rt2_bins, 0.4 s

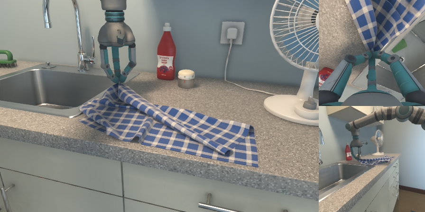R 745 49 970, 2 0 -100, -7 100 -1, 2, tips 0 -11 180, 11 6 180, -8 5 180. Camera 11 -316 1202, 88 26 -39, 29 -96 1

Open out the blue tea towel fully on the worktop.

0 142 130 101 128 124 140 255 128 128 128 128 128 128 128 128 128
